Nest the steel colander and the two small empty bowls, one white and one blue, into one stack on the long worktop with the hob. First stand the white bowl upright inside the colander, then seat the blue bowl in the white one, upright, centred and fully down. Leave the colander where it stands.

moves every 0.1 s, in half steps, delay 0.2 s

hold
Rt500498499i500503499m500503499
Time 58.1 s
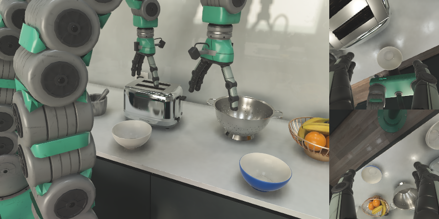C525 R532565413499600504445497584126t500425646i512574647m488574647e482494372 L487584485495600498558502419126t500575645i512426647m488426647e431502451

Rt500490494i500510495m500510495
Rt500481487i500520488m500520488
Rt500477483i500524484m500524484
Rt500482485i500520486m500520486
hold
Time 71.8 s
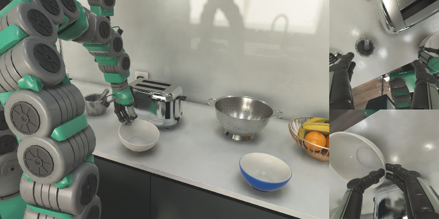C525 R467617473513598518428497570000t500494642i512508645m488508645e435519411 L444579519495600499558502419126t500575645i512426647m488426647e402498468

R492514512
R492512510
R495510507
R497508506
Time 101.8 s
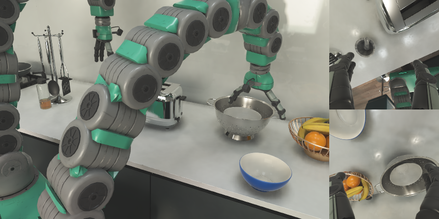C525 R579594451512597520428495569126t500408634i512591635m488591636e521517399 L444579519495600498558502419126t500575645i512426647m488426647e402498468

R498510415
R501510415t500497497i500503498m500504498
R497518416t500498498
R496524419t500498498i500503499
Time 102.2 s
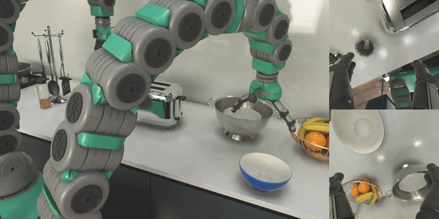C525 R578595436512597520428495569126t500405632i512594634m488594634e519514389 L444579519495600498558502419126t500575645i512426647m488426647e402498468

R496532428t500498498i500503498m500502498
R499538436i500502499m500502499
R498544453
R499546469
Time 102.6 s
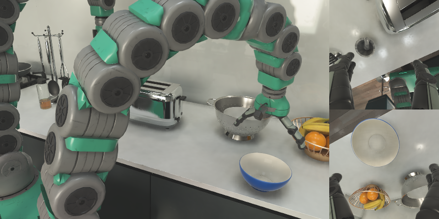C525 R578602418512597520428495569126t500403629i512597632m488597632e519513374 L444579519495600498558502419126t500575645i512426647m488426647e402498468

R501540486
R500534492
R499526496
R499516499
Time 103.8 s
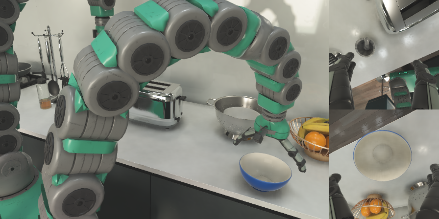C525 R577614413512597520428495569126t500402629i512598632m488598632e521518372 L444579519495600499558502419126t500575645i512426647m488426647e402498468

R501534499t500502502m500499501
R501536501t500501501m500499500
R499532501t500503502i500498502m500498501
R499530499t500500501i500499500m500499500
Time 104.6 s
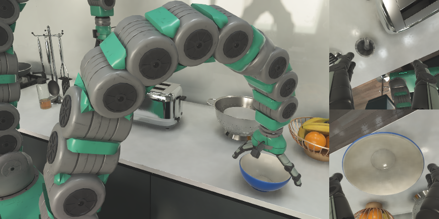C525 R577625413512597520428495569126t500405631i512594633m488596633e525523373 L444579519495600499558502419126t500575645i512426647m488426647e402498468

hold
Ri500502499
Rt500505504i500497502m500497502
R500498500t500508506i500494504m500495503
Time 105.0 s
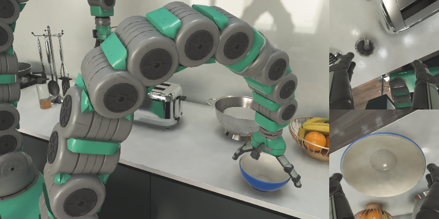C525 R577626413512597520428495569126t500403631i512594634m488596633e525523373 L444579519495600499558502419126t500575645i512426647m488426647e402498468

R500496500t500508506i500495504
Rt500507505i500496503m500495503
Rt500506504i500495504m500496503
Rt500506504i500494504m500495504
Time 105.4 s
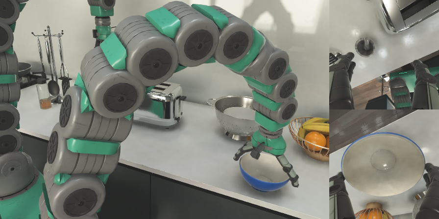C525 R577625413512597520428495569126t500412637i512589637m488591636e525523373 L444579519495600499558502419126t500575645i512426647m488426647e402498468

Rt500501500i500494504m500495503
Ri500494504m500494504
Ri500499500m500495503
R500498500t500499499m500496503
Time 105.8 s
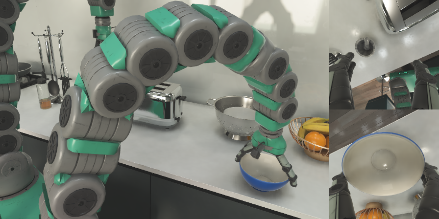C525 R577625413512597520428495569126t500414639i512584641m488585639e525523373 L444579519495600499558502419126t500575645i512426647m488426647e402498468

Rt500498499m500496503
Ri500499501m500501500
Rt500511506i500489505m500491504
Rt500525510i500479508m500480507
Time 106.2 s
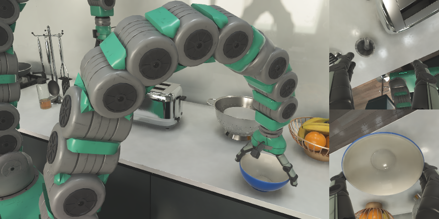C525 R577625413512597520428495569126t500413638i512584640m488583642e525523373 L444579519495600499558502419126t500575645i512426647m488426647e402498468

Rt500535511i500471509m500471508
R500500500i500472508
Rt500533509i500471508m500472508
R500500500
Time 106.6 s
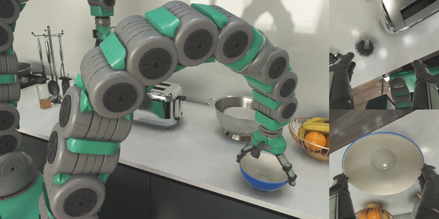C525 R577624413512597520428495569126t500418641i512580642m488579643e525523373 L444579519495600499558502419126t500575645i512426647m488426647e402498468

hold
hold
hold
hold
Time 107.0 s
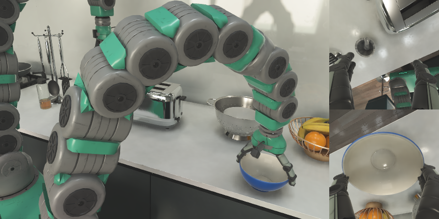C525 R577624413512597520428495569126t500418640i512579642m488579643e525523373 L444579519495600499558502419126t500575645i512426647m488426647e402498468

R500498500
hold
R500496500
R500494500
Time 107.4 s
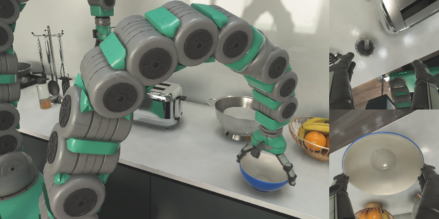C525 R577624413512597520428495569126t500418640i512579642m488579643e525523373 L444579519495600499558502419126t500575645i512426647m488426647e402498468

R500492500
R499492499
R500490500
R500490500
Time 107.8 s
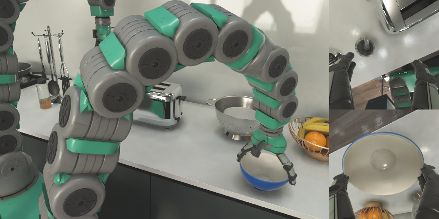C525 R577623413512597520428495569126t500418640i512579642m488579643e525522372 L444579519495600499558502419126t500575645i512426647m488426647e402498468

R500490500
R499492499
hold
hold
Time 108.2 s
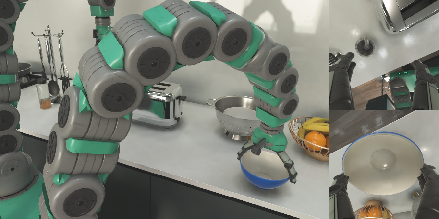C525 R577622413512597520428495569126t500418640i512579642m488579643e524521372 L444579519495600499558502419126t500575645i512426647m488426647e402498468

hold
R500496500
R500494500
R500490500
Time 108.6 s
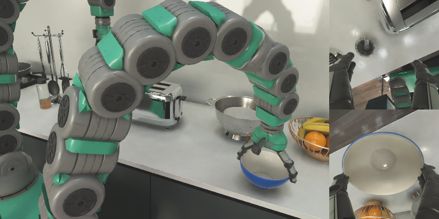C525 R577622413512597520428495569126t500418640i512579642m488579643e524521372 L444579519495600499558502419126t500575645i512426647m488426647e402498468

R500488500
R501484501
R500480503
R500474503
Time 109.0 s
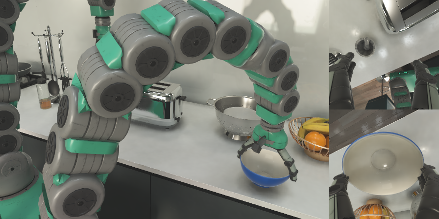C525 R577620413512597520428495569126t500418640i512579642m488579643e524521372 L444579519495600499558502419126t500575645i512426647m488426647e402498468

R500468503
R500464506
R498460510
R497458514
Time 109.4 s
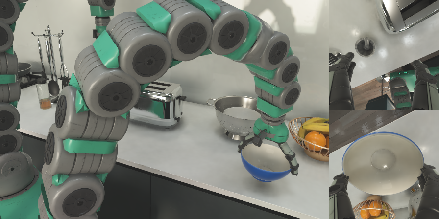C525 R577615414512597520428495569126t500418640i512579642m488579643e522519372 L444579519495600499558502419126t500575645i512426647m488426647e402498468

R498456518
R497454527t500532509m500471508
R497452532
R497452538
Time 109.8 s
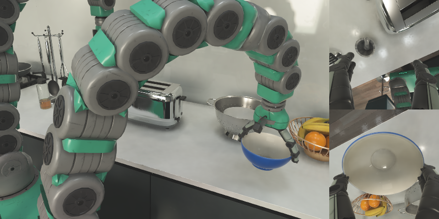C525 R577606417512597520428495569126t500418640i512579642m488579643e520515373 L444579519495600499558502419126t500575645i512426647m488426647e402498468

R495458542
R494462546
R498464551
R499468555
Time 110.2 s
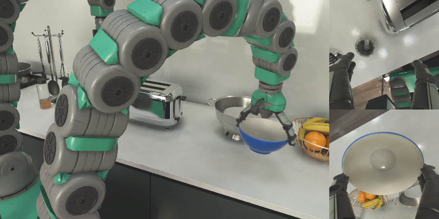C525 R576597425511597519428495569126t500418640i512579642m488579643e517512378 L444579519495600499558502419126t500575645i512426647m488426647e402498468

R499474558
R502474561
R503478560
R500480559
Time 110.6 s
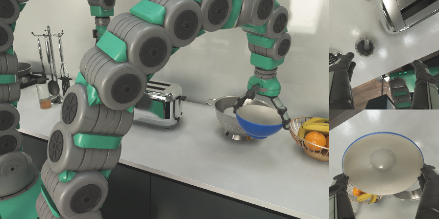C525 R576590438512597519428495569126t500418640i512579642m488579643e517512389 L444579519495600499558502419126t500575645i512426647m488426647e402498468

R500478559
R500482562
R503484562
R503490562
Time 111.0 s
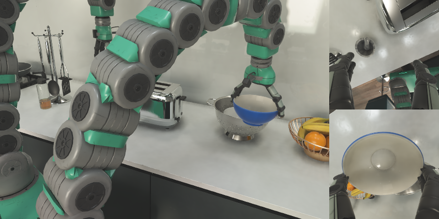C525 R576586451512597519428495569126t500418640i512579642m488579643e519514399 L444579519495600499558502419126t500575645i512426647m488426647e402498468

R504490561
R504494561
R507496561
R507496564
